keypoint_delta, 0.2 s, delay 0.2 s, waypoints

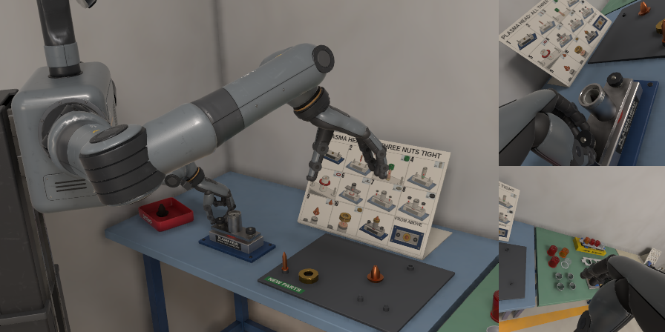R 145 414 1038, 0 100 0, 99 0 16, 96, tips 17 -13 122, 29 106 123, 6 107 125, -18 107 121. L -140 787 1653, 0 100 0, -96 0 -28, 23, tips 17 -27 125, 25 -66 125, 6 -66 125, -13 -40 66. Camera 853, -2 35 93, 100 7 0

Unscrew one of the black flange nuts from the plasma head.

R499501500501499501501499499 L498501501517499503485499494t503474490i499510496m500509495r500500497
